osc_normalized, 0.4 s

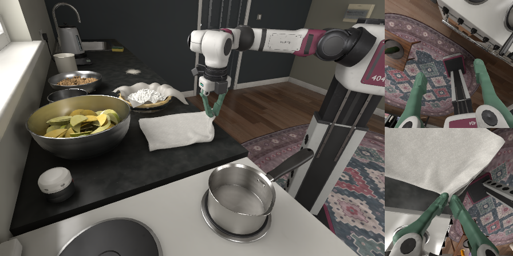R 316 -541 100, -9 1 -100, -69 72 7, 4. L 527 -21 306, 0 0 -100, 0 -100 0, 100. Camera 906 -442 398, -82 -23 -52, -30 95 5

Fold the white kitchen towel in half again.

[0.273, -0.275, -0.059, 0.023, -0.104, 0.711, 0.90, 0.000, 0.000, 0.000, 0.000, 0.000, 0.000, -1.00]
